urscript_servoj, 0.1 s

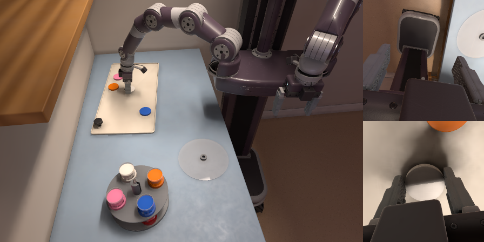R joints 115 62 23 59 7 30 -39, -146 -659 28, 1 -12 -99, -99 -12 0, 58. L joints -34 -4 36 91 0 56 34, 348 -7 324, 0 0 -100, 0 -100 0, 94. Torso joints 772. Base. Camera 914 -360 853, -70 0 -72, 0 100 0
servoj([2.0124, 1.0762, 0.4032, 1.0383, 0.1305, 0.5186, -0.6734]) # right
rq_move(97) # right
servoj([-0.5890, -0.0679, 0.6336, 1.5958, 0.0003, 0.9787, 0.5886]) # left
rq_move(0) # left
set_torso([0.772])
set_base([0.000, 0.000, 0.0000])

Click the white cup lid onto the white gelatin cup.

servoj([1.9274, 0.9412, 0.4736, 1.1768, 0.1340, 0.4437, -0.5976]) # right
rq_move(137) # right
servoj([-0.5884, -0.0680, 0.6336, 1.5958, 0.0011, 0.9788, 0.5875]) # left
